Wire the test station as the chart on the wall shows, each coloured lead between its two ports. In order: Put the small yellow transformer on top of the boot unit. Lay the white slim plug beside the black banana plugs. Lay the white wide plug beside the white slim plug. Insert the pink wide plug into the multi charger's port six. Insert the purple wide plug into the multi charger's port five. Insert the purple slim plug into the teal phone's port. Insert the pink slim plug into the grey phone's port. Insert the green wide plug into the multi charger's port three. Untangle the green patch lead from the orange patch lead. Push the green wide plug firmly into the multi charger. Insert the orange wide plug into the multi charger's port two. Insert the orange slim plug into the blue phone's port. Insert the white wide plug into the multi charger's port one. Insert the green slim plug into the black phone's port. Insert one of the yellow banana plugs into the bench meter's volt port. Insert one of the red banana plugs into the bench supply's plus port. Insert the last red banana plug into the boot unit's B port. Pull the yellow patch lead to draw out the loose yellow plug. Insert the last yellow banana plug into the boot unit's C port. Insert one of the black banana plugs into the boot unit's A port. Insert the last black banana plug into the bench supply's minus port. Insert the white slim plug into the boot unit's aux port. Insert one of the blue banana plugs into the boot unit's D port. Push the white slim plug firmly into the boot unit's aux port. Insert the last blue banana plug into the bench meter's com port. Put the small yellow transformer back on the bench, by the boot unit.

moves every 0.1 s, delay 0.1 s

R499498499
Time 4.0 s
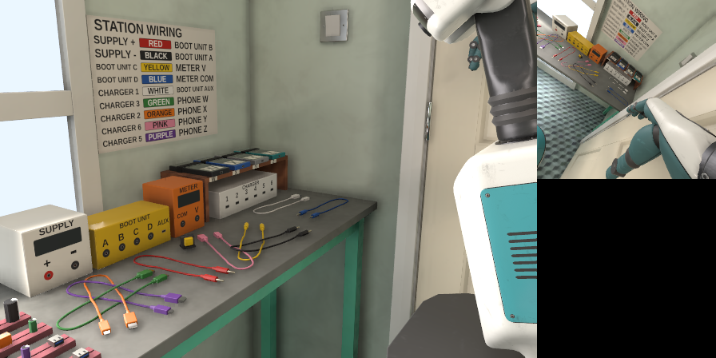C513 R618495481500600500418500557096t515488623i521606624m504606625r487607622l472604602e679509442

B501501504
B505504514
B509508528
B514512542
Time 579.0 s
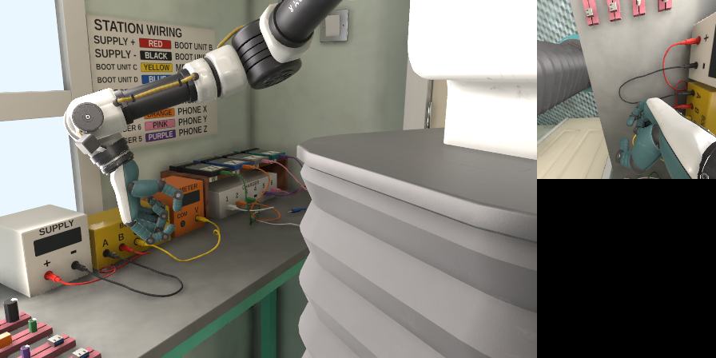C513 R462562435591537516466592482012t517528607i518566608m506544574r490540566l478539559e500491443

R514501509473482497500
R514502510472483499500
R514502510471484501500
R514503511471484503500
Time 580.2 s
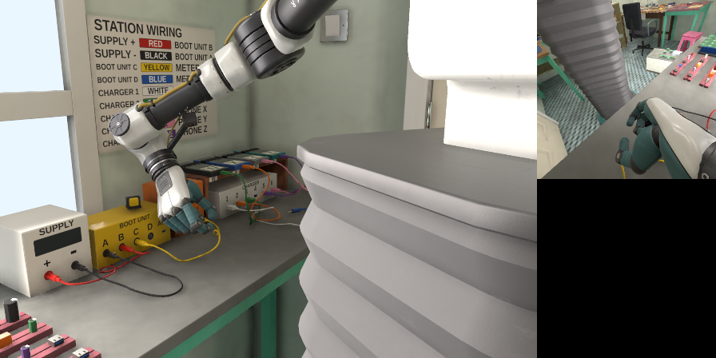C513 R474570451565576509496514401012t517528607i518566608m506544574r490540566l478539559e501486445

R507509514483497522500
R505505509488497517500
R503502503492497512500
R501500499496498506500
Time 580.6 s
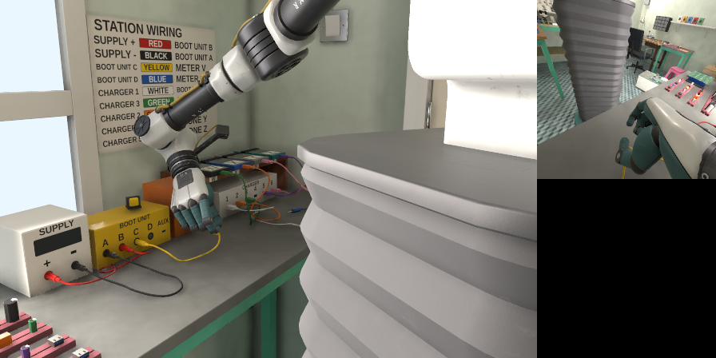C513 R476575456544590493500492400012t517528607i518566608m506544574r490540566l478539559e502487446

R501498498
hold
R501497498
hold
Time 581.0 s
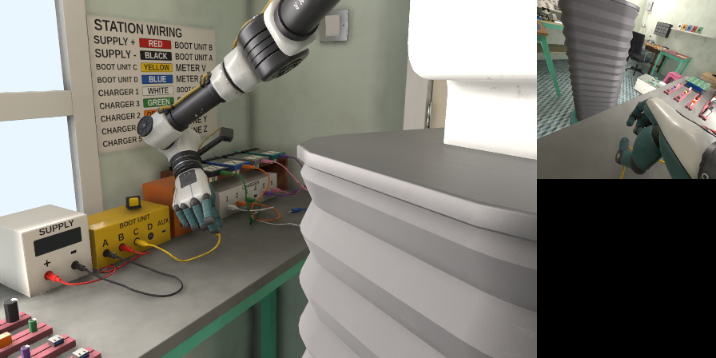C513 R476575456541591491502489401012t517528607i518566608m506544574r490540566l478539559e502487446

hold
B500498497
B498493488
B496485475
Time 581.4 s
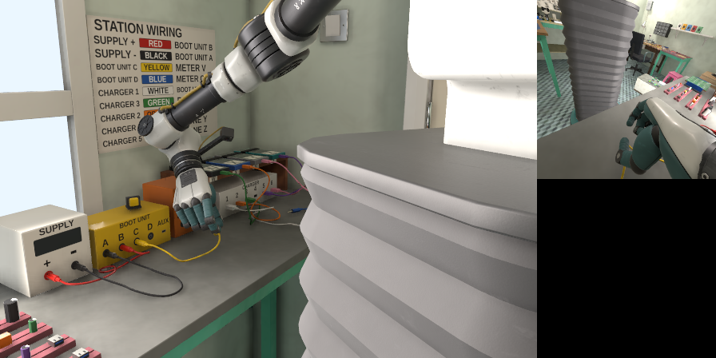C513 R476575457541591491501490401012t517528607i518566608m506544574r490540566l478539559e502488446

B493478462
B491472452
B490468446
B489467443
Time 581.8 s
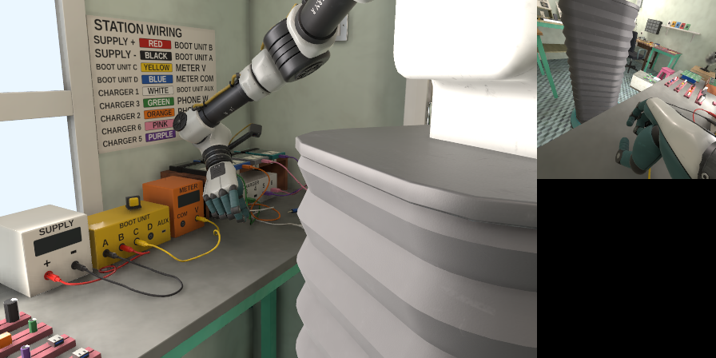C513 R490575475539591486489490401012t517528607i518566608m506544574r490540566l478539559e513488459

B489467443
B490470448
B492475456
B494480465
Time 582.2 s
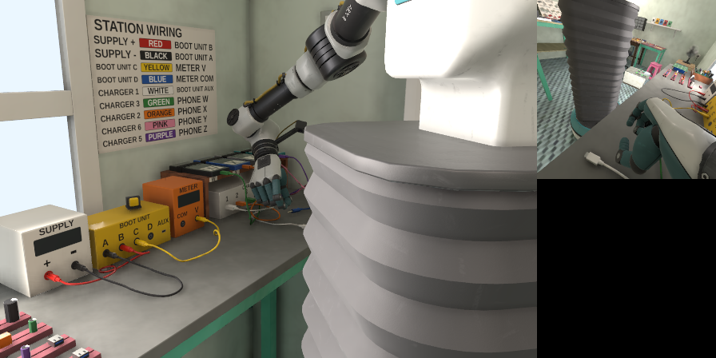C513 R512576498537591480473489404012t517528607i518566608m506544574r490540566l478539559e533487478

B496487478
hold
hold
hold
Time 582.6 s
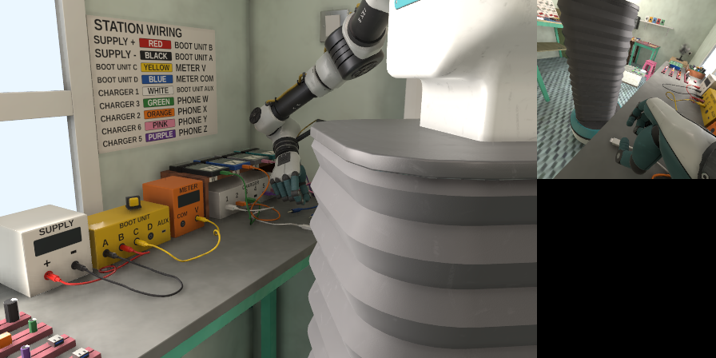C513 R521576504535591478468489406012t517528607i518566608m506544574r490540566l478539559e543487486

hold
hold
R501500499
R501510497501500504500
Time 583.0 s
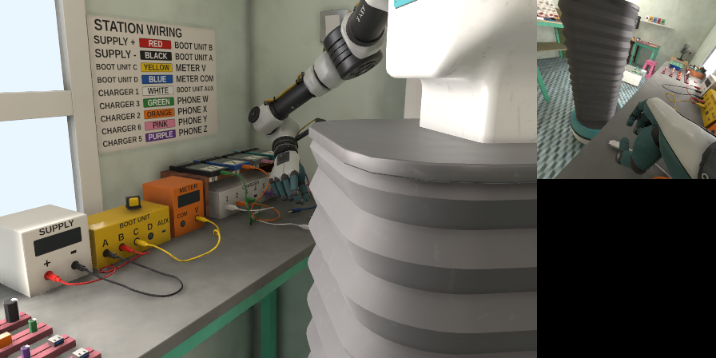C513 R520575503535591478468490406012t517528607i518566608m506544574r490540566l478539559e542488485

R501521495503500507500
R502529495504500509500
R503530496504500509500
R503524498502500506500
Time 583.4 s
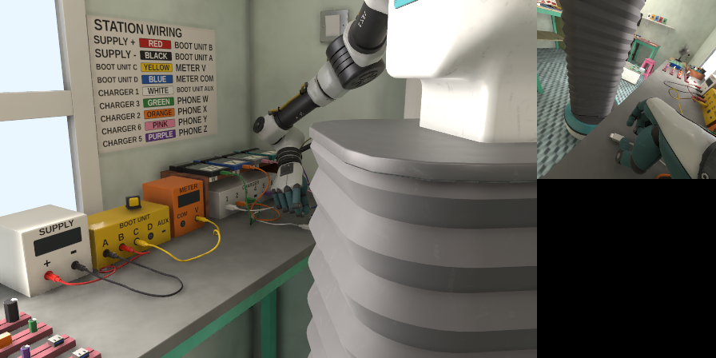C513 R521584503527594481469490405012t517528607i518566608m506544574r490540566l478539559e543492483

R501517498501500503500
R500509498
R500505497
hold
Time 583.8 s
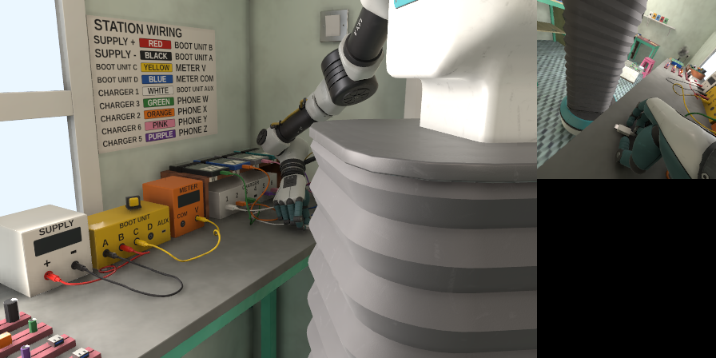C513 R521591504523596482469489405011t518530605i518566608m506544574r490540566l478539559e540500479

Rt499503502i500494500
hold
Ri501494500
Ri501494500
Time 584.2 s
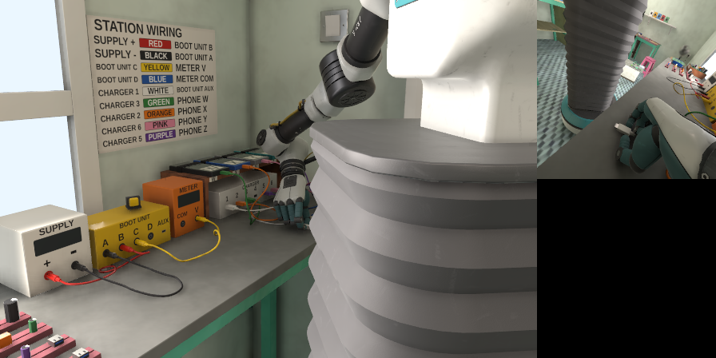C513 R521591504523596482470490405006t518532605i518561608m506544574r490540566l478539559e539501478

Rt499501502i501494500
Rt499502502i501494500
Rt499500501i500498498m500500499
Rt499503499i500496496m500500497r500500497l501500498
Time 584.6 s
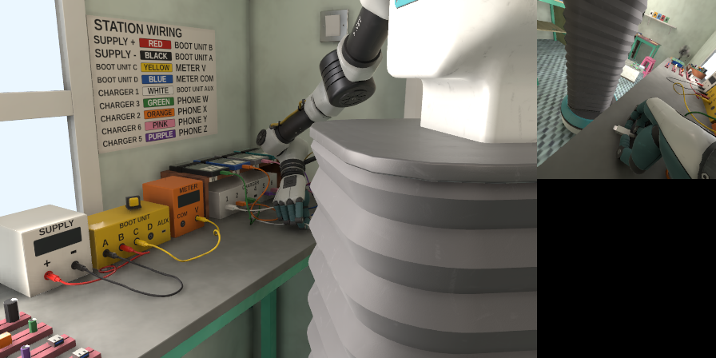C513 R521591504523596482470490405003t519533605i519557609m506544574r490540566l478539559e539501478

Rt499505498i501493495
R500498495m500500497r500500497l501500497
R500494494t500505499i502491496m500500497r500500497
R501489495m500500497r500500497l500500498
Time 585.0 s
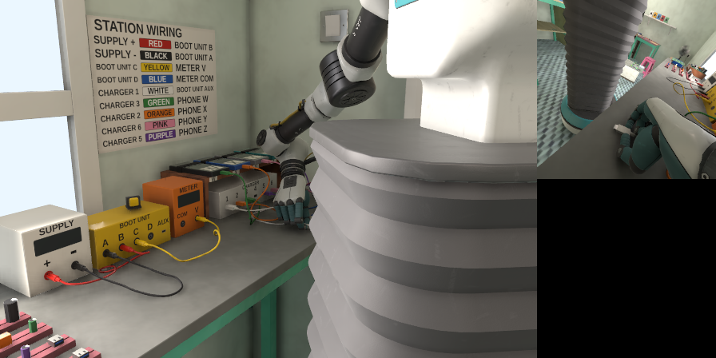C513 R521591504523596482470490405002t519534605i518557608m506544571r490540563l479539556e539501478

R501484496m500500497r500500497l500500498
R500481498t499503498i500494497m500500497r500500497l500501498
R500481497t500501499i500496498m500500497l500501498
R500486497m500500497r500501498l500501498
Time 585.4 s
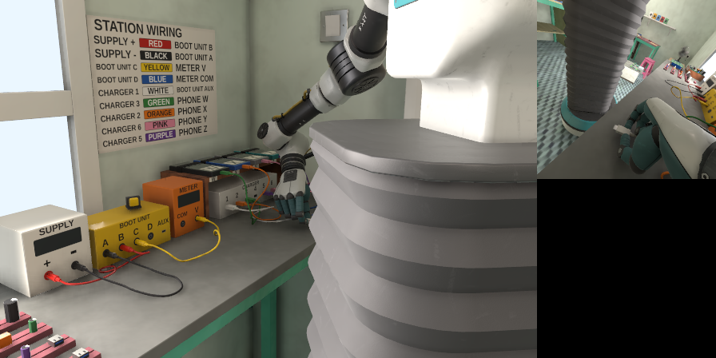C513 R521587503523596482470489405002t518534606i518557608m507544567r490540559l479540554e544495482

R500492497l500501499
R500496497r499502499
hold
hold
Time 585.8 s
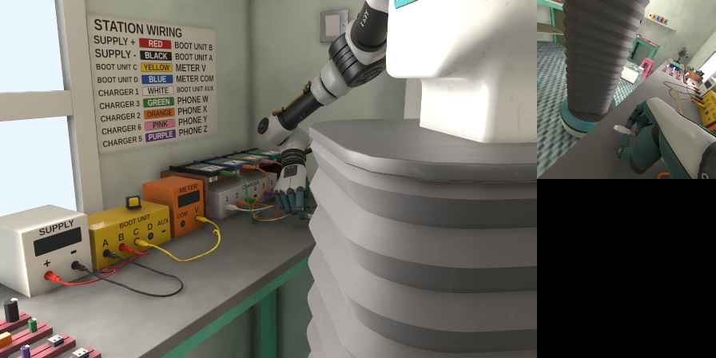C513 R521585503523596482470489405002t519534606i519557609m507544564r490542558l478541552e545491484

R505498496
R511498494
R521500491
R529501488500501500500
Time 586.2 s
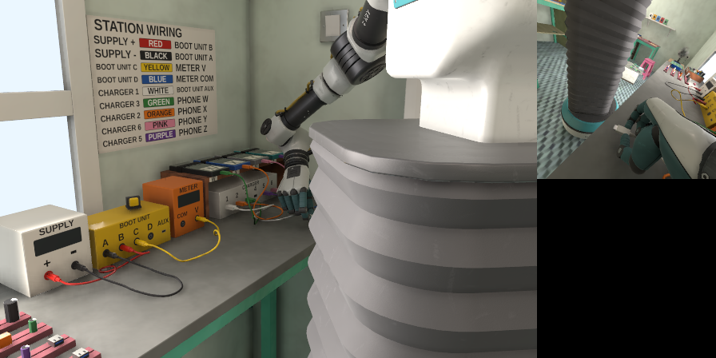C513 R524585502523596482470489405002t519534606i519557609m507544564r490542558l478541552e546490484

R535502486
R535501486
R535501486
R536501487
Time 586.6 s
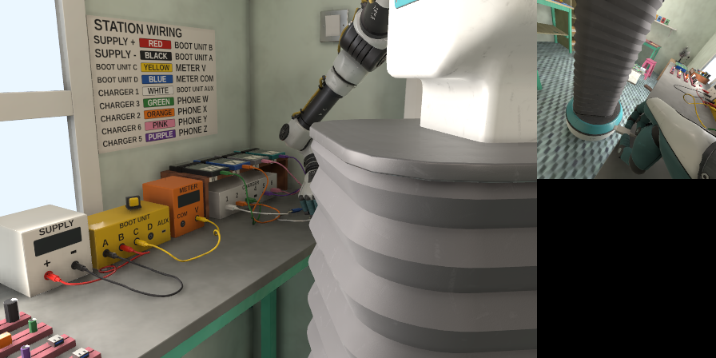C513 R537587498523596482469489406002t519534606i519557609m507544564r490542558l478541552e551483486

R534500488t500502498
R529499490
R521499492
R514498494
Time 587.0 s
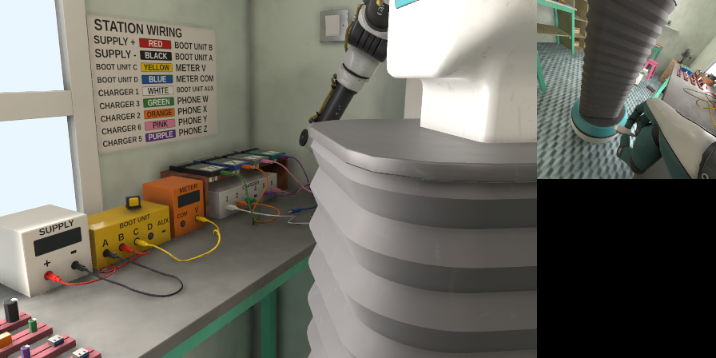C513 R550588495523596482469489406002t519534605i519557609m507544564r490542558l478541552e555478487

R507498496
R502497497
hold
hold
hold
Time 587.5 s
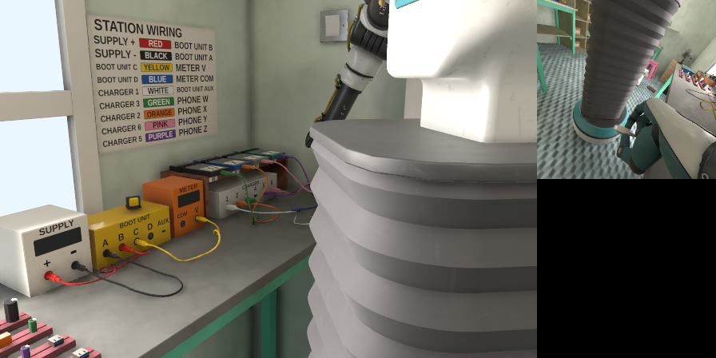C513 R553588494523596481469489406002t519534605i519557609m507544564r490542558l478541552e556478487

hold
R500497498501500500500
hold
R499497498
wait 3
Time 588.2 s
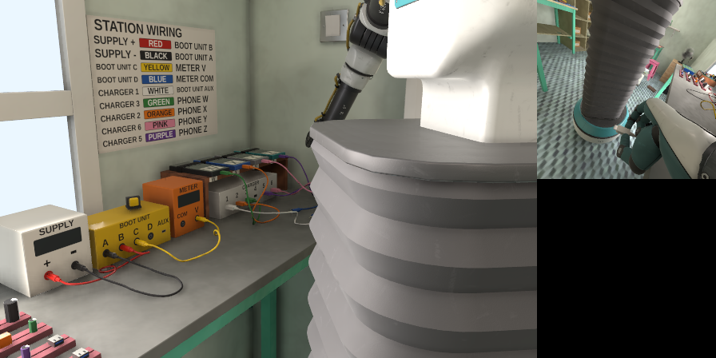C513 R553588494523596482469490406002t519534605i519557609m507544564r490542558l478541552e555477488

R493496493498500502500
R485495486496499504500t500502498
R475493476493498506500i501496498
R468492468490496507500
R464490462487495508500
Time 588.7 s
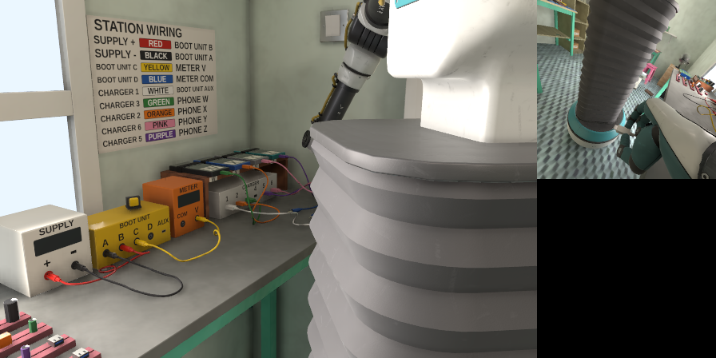C513 R548587489519596478470484406002t519534605i519557609m507544564r490542558l478541552e554476488

R462488459487495508500
R463486459487495508500
R463485458488494507500
R464486457489493502500
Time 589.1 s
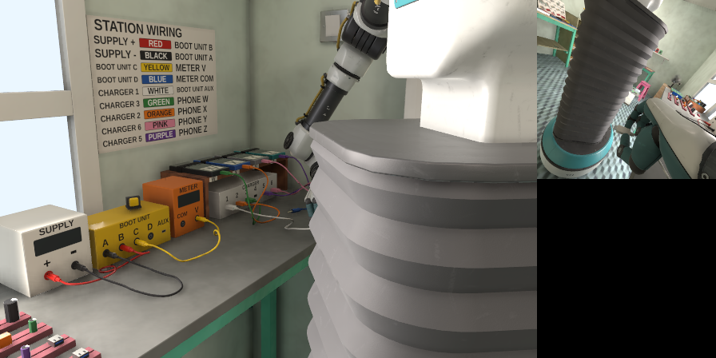C513 R534583474512592463479465409002t519534605i519558609m507544564r490542558l478541552e551477488

R465487457491492497500
R461487460496490493500
R457487467502487491500t499503498
R454483478511487489500i500495498m500501499r500501499l500500499
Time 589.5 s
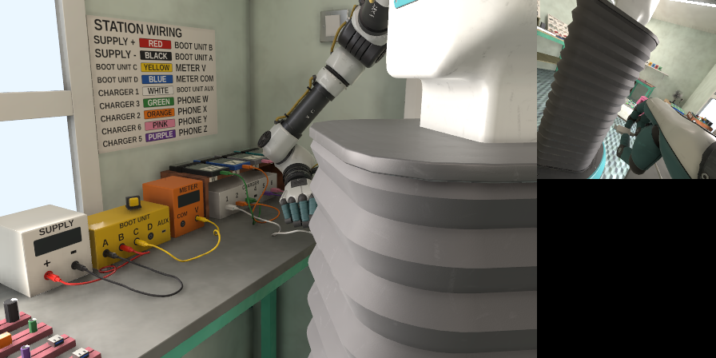C513 R521579457518587453488455412002t519534605i519558609m507544564r490542558l478541552e550482487

R454481487518488488500t500505497i501494497
R457479497525493489500i501493497
R459479503529497491500t500506496i501492496m500500499r500500499
R464480507531503492500t500507496i501491496
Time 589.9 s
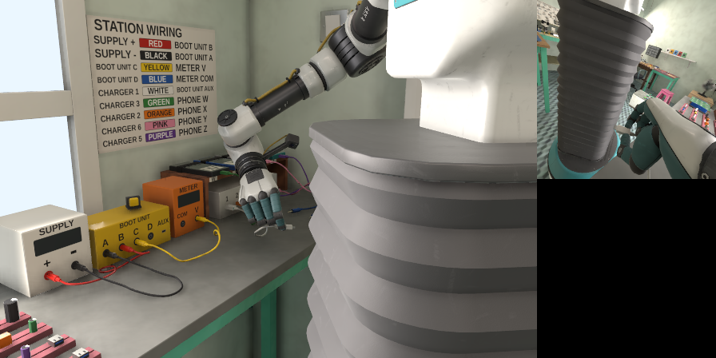C513 R504573452537590476498475403002t518535605i519558609m507545564r490543557l478541552e545486486

R467482507530509494500
R471487503529515495500t501506496i502492496
R474493499527519496500t501507496
R478497496524522498500
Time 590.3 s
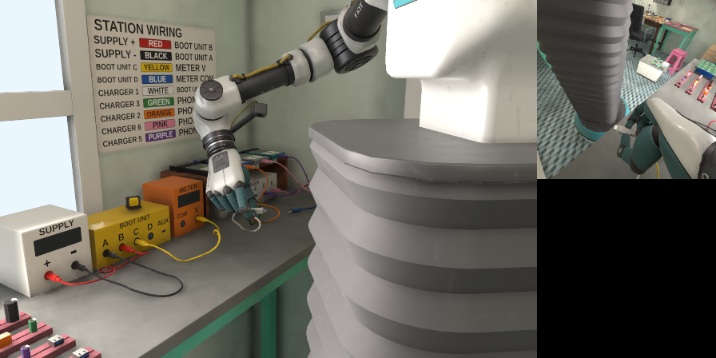C513 R491566455544589510488516402002t518535605i518557609m507545563r490543556l478541551e540485486

R480499497523524500500
R483500499521526501500
R485501501520527502500t500506496
R487502502519527503500t500507496
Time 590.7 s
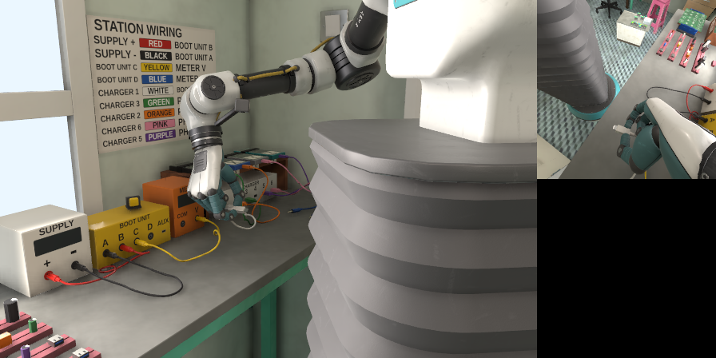C513 R484565455550584521460544420002t519535605i519557609m507545563r490543556l478541551e542494483

R487503502517528505500t500506496l500501499
R488503503516529506500t501507496
R489503504515529507500
R490504505514530508500
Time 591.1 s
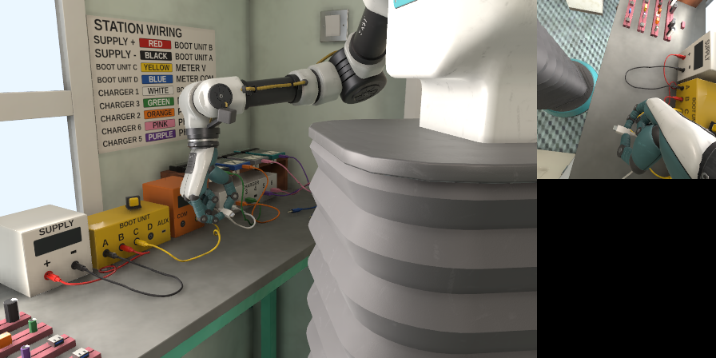C513 R479567456553582521432556452002t518535605i519557609m507545563r490543556l478542551e544500479

R490504506512530508500
R490504507511530509500
R490504508510530509500
R491505508509530510500t501506496
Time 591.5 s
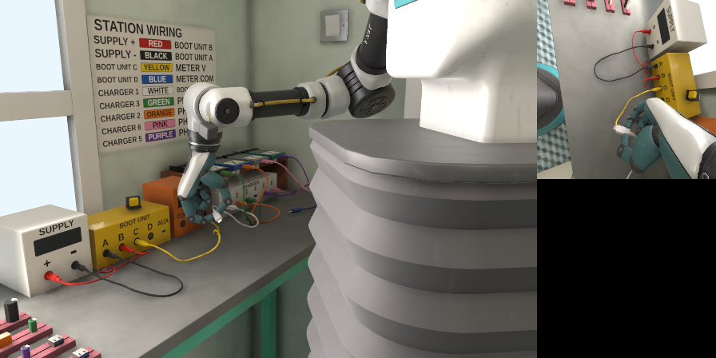C513 R475569459551585513415552493002t518535605i519557609m507545563r490543556l478542550e548507475

R491505508508530511500t501507496
R492506508507530512500
R492507508506530512500t501506496
R491507508505531512500t501505497i500493497
